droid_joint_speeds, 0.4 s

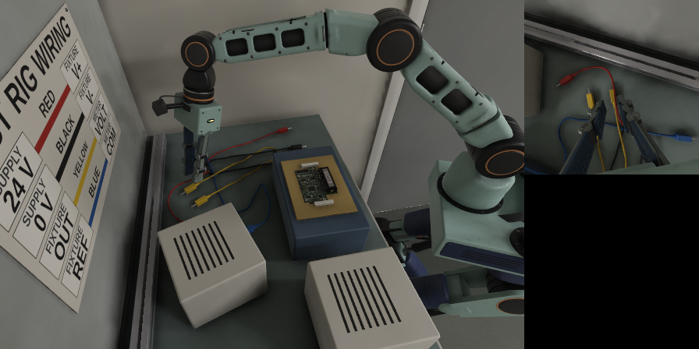R joints -8 46 7 53 8 70 -50, 688 197 911, 14 26 -96, 87 -48 -1, 25. Torso joints 197. Base. Camera 344 666 1447, 24 -66 -71, -95 -30 -4

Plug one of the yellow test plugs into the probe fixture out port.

[-0.12, -0.08, -0.06, 0.20, -0.05, -0.13, 0.26, 0.86, 0.000, 0.000, 0.000, 0.000]
